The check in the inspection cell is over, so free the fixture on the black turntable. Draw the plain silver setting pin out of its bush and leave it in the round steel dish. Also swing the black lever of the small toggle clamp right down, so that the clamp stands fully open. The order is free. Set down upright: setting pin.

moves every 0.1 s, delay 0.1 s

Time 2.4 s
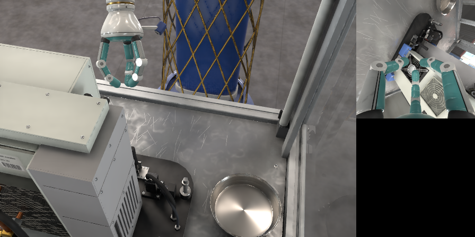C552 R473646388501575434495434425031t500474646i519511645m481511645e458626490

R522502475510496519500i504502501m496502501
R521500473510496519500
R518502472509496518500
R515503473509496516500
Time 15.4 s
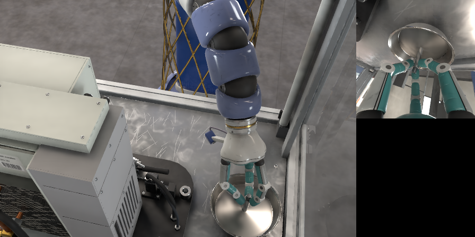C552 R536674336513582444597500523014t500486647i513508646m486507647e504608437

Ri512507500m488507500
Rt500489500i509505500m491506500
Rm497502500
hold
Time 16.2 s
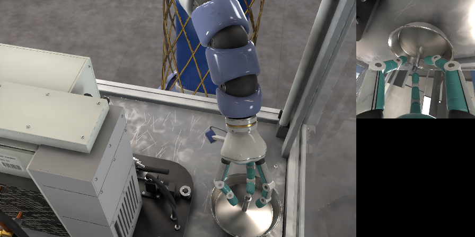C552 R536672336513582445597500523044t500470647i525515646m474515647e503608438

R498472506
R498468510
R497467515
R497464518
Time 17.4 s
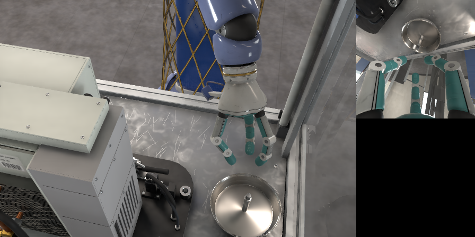C552 R533650346513582444597500523044t500470647i526515646m474515647e490603442

hold
hold
hold
hold
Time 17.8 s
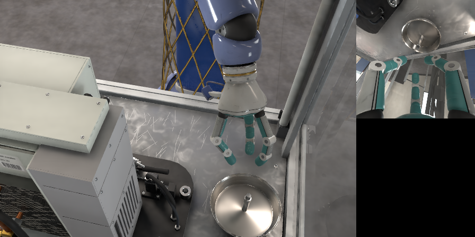C552 R533650346513582445597500523044t500470647i526515646m474515647e490603442

hold
hold
hold
hold
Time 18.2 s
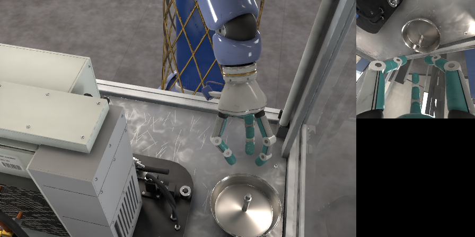C552 R533650346513582445597500523044t500470647i526515646m474515647e490603442

done
